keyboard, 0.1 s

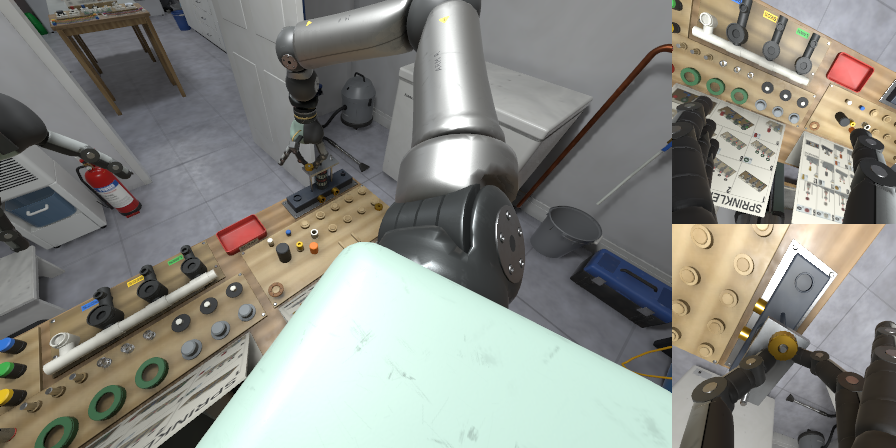R -79 482 614, 0 100 1, -96 -1 26, 13, tips 0 -16 144, 23 89 140, 0 14 146, -23 88 141. L -388 259 247, 0 100 0, 54 0 84, 126, tips 0 76 145, 23 -74 147, 0 -74 147, -23 -74 147. Camera 622, 0 79 61, 100 0 0

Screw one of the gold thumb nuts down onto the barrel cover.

R> x13 thumb 0 1 -1
